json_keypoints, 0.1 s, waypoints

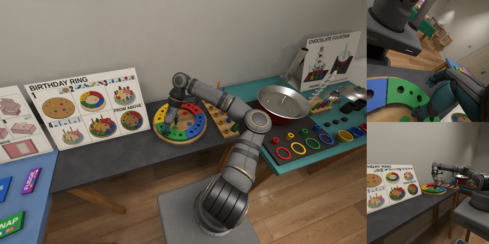R 412 56 74, 1 2 -100, -63 77 1, 58, tips 13 4 105, 17 75 105, 4 75 105. Base. Camera 12 134 618, 60 -20 -78, -32 -95 0
{"arm": {"points": [411.4, 53.3, 194.1, 437.2, 25.7, 73.6, 387.5, 86.4, 74.7], "thumb": [13.2, 4.1, 104.6], "index": [17.3, 75.1, 105.4], "middle": [3.9, 75.2, 105.2]}, "base": [0.0, 0.0, 0.000]}

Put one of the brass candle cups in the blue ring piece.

{"arm": {"points": [409.5, 24.4, 197.6, 427.0, -8.4, 77.0, 395.0, 62.4, 78.2], "thumb": [13.2, 4.3, 104.6], "index": [17.3, 73.9, 105.4], "middle": [3.9, 74.1, 105.2]}, "base": [0.0, -0.5, 0.000]}
